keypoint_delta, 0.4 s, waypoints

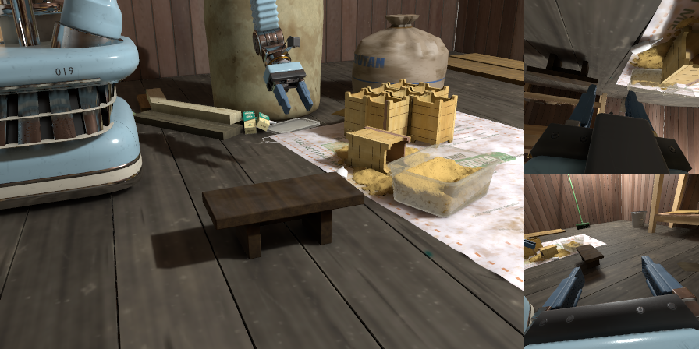R -550 180 767, 97 7 -21, -20 -12 -97, 94. L 77 292 1197, 30 64 -71, 93 -1 38, 50. Camera 468, -1 37 93, 100 4 0

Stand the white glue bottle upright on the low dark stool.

R500500500500500500500500500 L586530446444543513443548560
